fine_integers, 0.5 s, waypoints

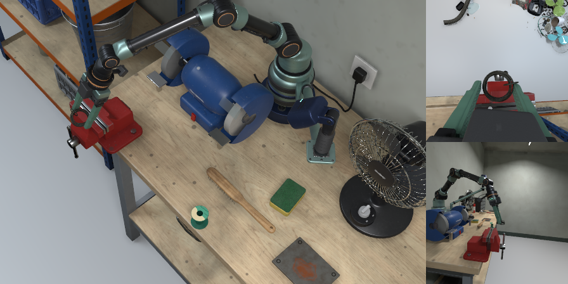R 583 232 183, 39 15 -91, 63 -77 14, 54. Camera 221 1252 1619, 0 -56 -83, -100 -5 3
58297,23219,18273,-28681,-10671,-6664,5398

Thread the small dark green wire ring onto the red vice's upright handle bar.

62782,23482,18300,-28956,-9096,-7115,5073
